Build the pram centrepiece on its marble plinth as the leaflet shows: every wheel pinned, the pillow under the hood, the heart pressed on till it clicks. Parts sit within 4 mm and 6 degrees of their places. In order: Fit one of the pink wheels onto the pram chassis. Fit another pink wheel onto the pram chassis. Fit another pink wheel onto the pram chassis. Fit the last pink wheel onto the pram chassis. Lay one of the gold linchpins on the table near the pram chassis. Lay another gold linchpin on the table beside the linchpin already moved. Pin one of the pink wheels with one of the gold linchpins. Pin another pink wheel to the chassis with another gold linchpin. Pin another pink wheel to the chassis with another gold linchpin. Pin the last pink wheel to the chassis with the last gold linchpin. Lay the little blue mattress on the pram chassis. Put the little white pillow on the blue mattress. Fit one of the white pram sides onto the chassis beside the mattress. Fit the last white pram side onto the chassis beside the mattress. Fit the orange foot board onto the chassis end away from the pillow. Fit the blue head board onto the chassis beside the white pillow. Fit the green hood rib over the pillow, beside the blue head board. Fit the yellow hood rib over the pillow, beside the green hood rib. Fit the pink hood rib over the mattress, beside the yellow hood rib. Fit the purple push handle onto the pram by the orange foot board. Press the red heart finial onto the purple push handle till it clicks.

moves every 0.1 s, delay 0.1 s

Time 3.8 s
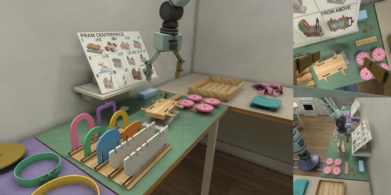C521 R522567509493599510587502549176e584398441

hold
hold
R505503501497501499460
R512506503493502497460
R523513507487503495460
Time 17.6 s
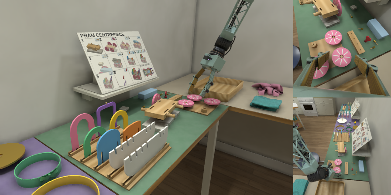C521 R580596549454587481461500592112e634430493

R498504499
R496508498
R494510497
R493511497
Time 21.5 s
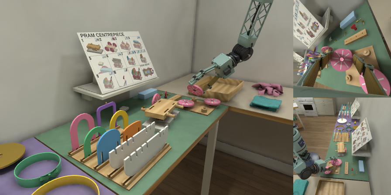C521 R573584529421559486551578538095e646427493

R496502484479517503500
R496503484479516503500
R496504483478515503500
R496504483478515503500
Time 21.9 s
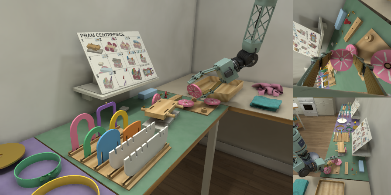C521 R571585523415551490552586498095e647430495

R496504483478515503500
R496504483478515503500
R496505483477515503500
R495504483477515503500
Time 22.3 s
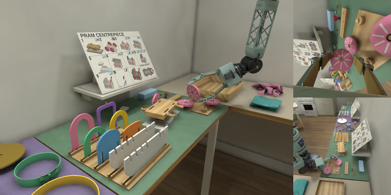C521 R569587516411545495543581459095e647433496

R495505483478515503500
R496505482478514503500
R496505482477514503500
R495504483477514503500
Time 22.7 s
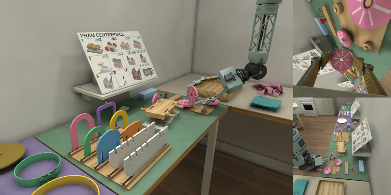C521 R567589508409541502526563427095e645437498

R495504482477514502500
R495505481477514502500
R495505481478514502500
R494506481478514502500
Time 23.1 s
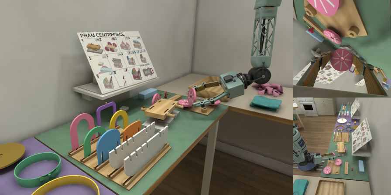C521 R565591501408539508506534406095e641440499

R494506479477514502500
R493507478477514502500
R493507478478514502500
R491507476478514502500
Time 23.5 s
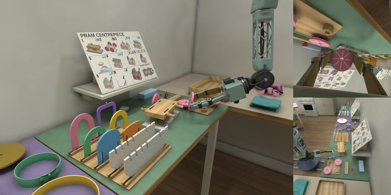C521 R562593492410540515484501401095e635443500

R492507476478514501500
R492507478481512501500
R493506483485509501500
R491505489489507501500
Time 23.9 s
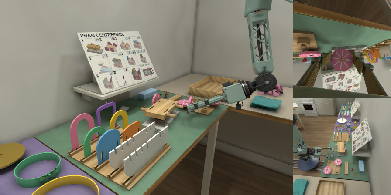C521 R559596484412543520466474410095e624447499

R488503494492505500500
R487501499
R489500503498501499500
R494500503
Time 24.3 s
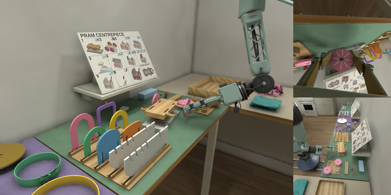C521 R554598480414546522458460418095e615447496

hold
hold
hold
hold
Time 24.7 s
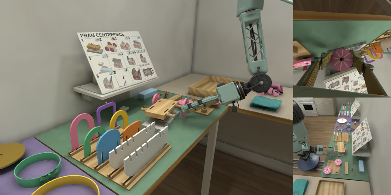C521 R553598480414546522458459419095e614446495

R499500501
R498500501500501500500
R497500501
R496499502500501500500
R495499503
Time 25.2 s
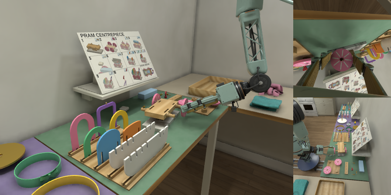C521 R552598481414546522457459419095e613446495

R495500503
R495500502
R496500502
R496500502
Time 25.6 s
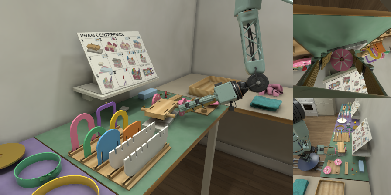C521 R550598482414546523457459420095e611445494

R496500503
R495500503
R495500502
R495500502
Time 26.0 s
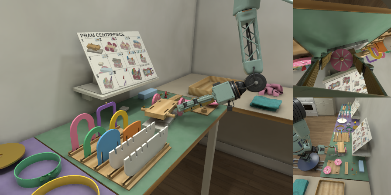C521 R548598483414546523457459420095e609445493

R495500502
R495500503
R495500503
R496500502
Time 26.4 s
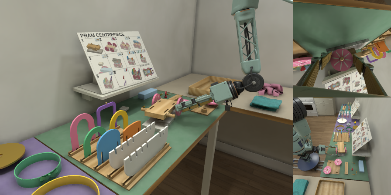C521 R546598484414546523457459420095e607444492

hold
hold
hold
hold
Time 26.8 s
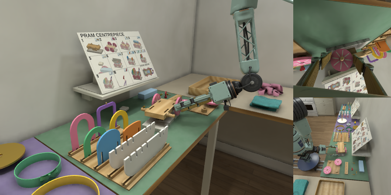C521 R545598485414546523457459420095e606444492

R500500500500500500514
R500500500500500500510
hold
hold
hold
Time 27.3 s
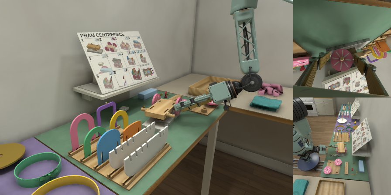C521 R545598485414546523457459420105e606444492

hold
R507496498
R514493497500500500507
R518491496500498502500
R517492497500495504500
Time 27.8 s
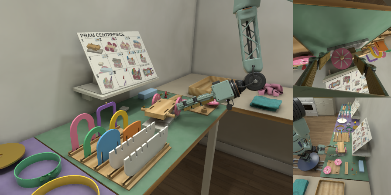C521 R549596484414546523457459420105e609443492

R517493499500491507500
R517493499501485510500
R517494500503479513500
R519494500506475514500
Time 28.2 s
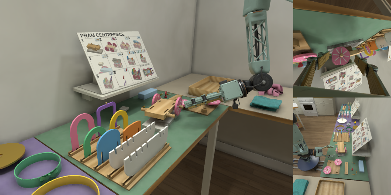C521 R555593483408537511473458414112e624446498

R519495500509473512500
R519495499511472510500
R517495499512472507500
R516497500513472505500
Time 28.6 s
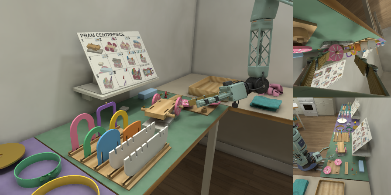C521 R563590482405523479514469406112e642453505

R514497500513473503500
R513497500514473502500
R512497499514473500500
R512497500514473499500
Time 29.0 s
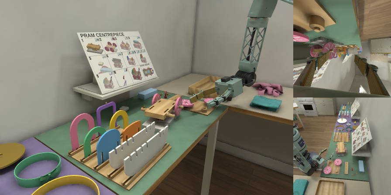C521 R569589482418526449550489414112e642451504

R512497500514472498500
R512497499513472497500
R511497500513472496500
R511497500513472495500
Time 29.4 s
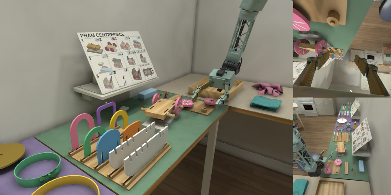C521 R575587482443540428579502439112e634445500

R511498500512472494500
R512497500511471493500
R512497500510471492500
R511497500510471491500
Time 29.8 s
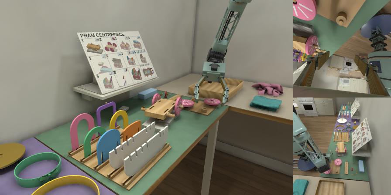C521 R580586482477555420596503474112e620438494

R511497500510470491500
R511497501509470490500
R511497501508470489500
R511497501507470489500
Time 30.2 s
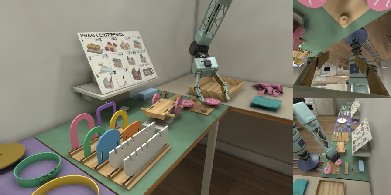C521 R585585482515566426599492513112e604433485

R511496501506470489500
R511496501505470488500
R511497501504470487500
R511497501504470486500
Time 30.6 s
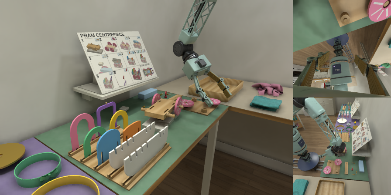C521 R590583482551565444584477549112e587431474

R510497502503470486500
R509496502502470486500
R508497503501470486500
R507499504501470486500
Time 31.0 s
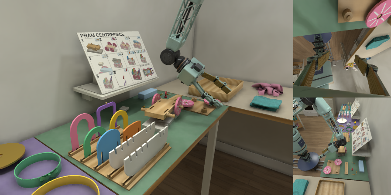C521 R595582483579555473552463577112e570433463

R505500505500471486500
R504501505499471486500
R503502507498471485500
R502503508497471485500
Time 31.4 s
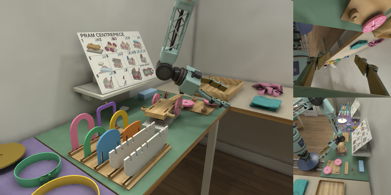C521 R598582486592539506511459590112e555439453

R500505509497471486500
R499505510496472487500
R497507511495472487500
R496509514494472487500
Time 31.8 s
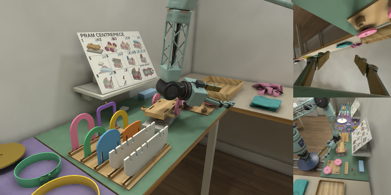C521 R599584490589522541468467589112e542448444

R493512515493472488500
R492514518492472489500
R490515521491472491500
R489517522491472492500
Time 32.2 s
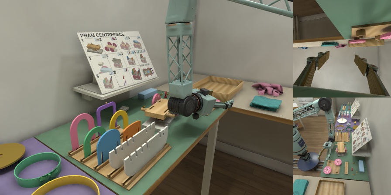C521 R596589497570514570432484571112e535458440

R489517521490475494500
R489517520491478497500
R493514519492483499500
R497513519494487500500
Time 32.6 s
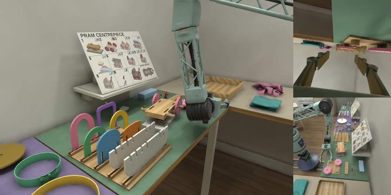C521 R592596506545520587412498547112e536462444

R501509516
R503506513498496501500
R502503507
hold
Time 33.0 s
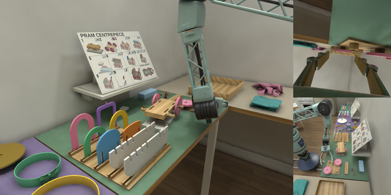C521 R593599512537524590408500539112e542463452

hold
R500500500500500500500
hold
hold
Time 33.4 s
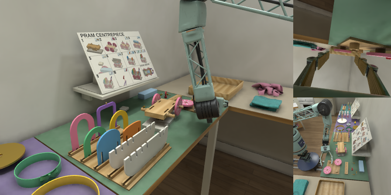C521 R593599513537524590408500538112e542463452

hold
R501501503
R502502507
R504504513500501500500
R505505517
